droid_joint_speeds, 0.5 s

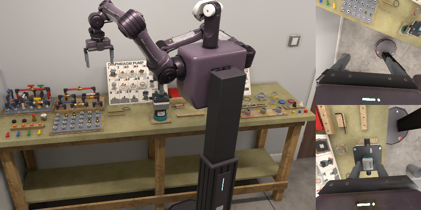R joints 103 -2 -109 85 -71 15 100, 441 75 206, -1 0 -100, -98 22 1, 44. L joints 17 146 -11 107 -84 55 96, 313 466 497, 0 0 -100, 0 -100 0, 110. Torso joints 859. Base. Camera -1123 807 1064, 80 -36 -49, -41 -91 0

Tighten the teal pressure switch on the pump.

[0.16, 0.01, -0.02, 0.09, 0.05, 0.12, 0.10, 0.60, 0.00, 0.00, 0.00, 0.00, 0.00, 0.00, 0.00, 0.00, 0.000, 0.000, 0.000, 0.000]
